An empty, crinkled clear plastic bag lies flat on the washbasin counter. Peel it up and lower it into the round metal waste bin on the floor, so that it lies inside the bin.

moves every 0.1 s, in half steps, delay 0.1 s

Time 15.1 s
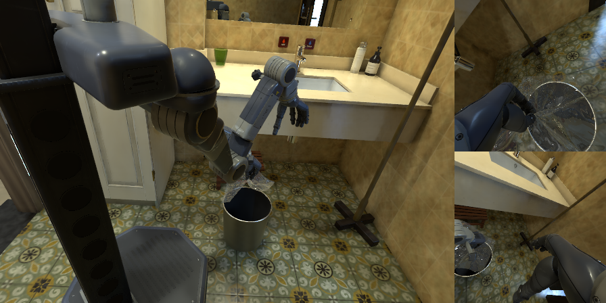C532 R555595439500600500572500569096t515488623i521606624m504606625r487607622l472604602e506611401 L538691488483598494408482466000t510461624i517449626m504447625r487453621l472451609e453604469

R498536498e502538502 L500534498e500540500
R498538500e502540502 L500536498e502540500
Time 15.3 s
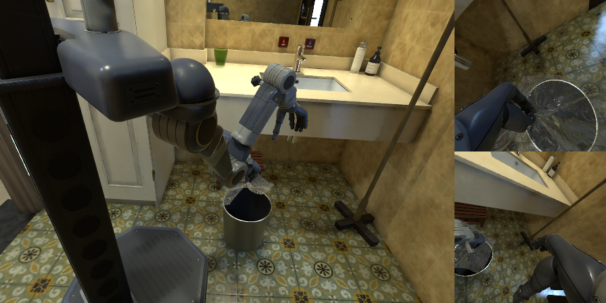C532 R555599439500600500572500569096t515488623i521606624m504606625r487607622l472604602e506615402 L538696488483598494408482466000t510461624i517449626m504447625r487453621l472451609e453608469

R498540500e500542500 L498540500e502540500
R498542498e500542500 L498542500e504540497
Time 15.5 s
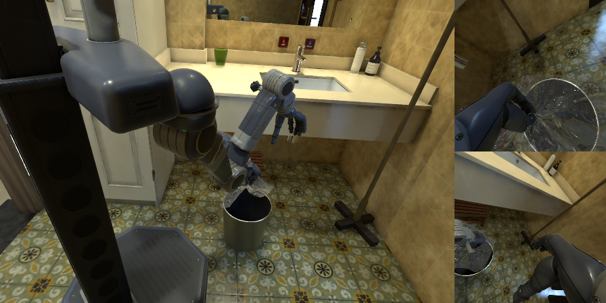C532 R555604439500600500572500569096t515488623i521606624m504606625r487607622l472604602e506620402 L538700488483598494408482466000t510461624i517449626m504447625r487453621l472451609e453613469

R498540498e500542500 L498538498e502540500
R500538500e500540502 L498536498e500540500
